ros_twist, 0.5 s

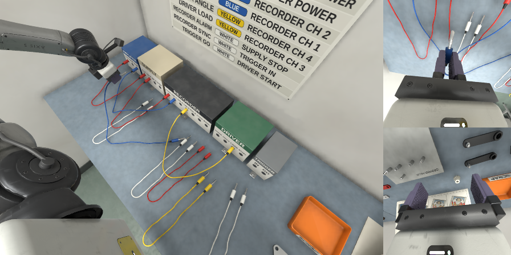R 356 -446 957, 0 0 -100, 0 100 0, 94. L 285 626 1008, 20 14 -97, 9 -99 -12, 12. Base. Head 50 62. Camera 201 49 1512, 30 36 -88, 77 -64 0

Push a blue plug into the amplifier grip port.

right_twist: {linear: {x: 0.000, y: 0.000, z: 0.000}, angular: {x: 0.00, y: 0.00, z: 0.00}}
right_gripper: {position: 0.094}
left_twist: {linear: {x: -0.008, y: 0.163, z: -0.019}, angular: {x: 0.09, y: 0.01, z: 0.00}}
left_gripper: {position: 0.000}
cmd_vel: {linear: {x: 0.000, y: 0.000}, angular: {z: 0.000}}
head: {pan: 0.00, tilt: 0.00}
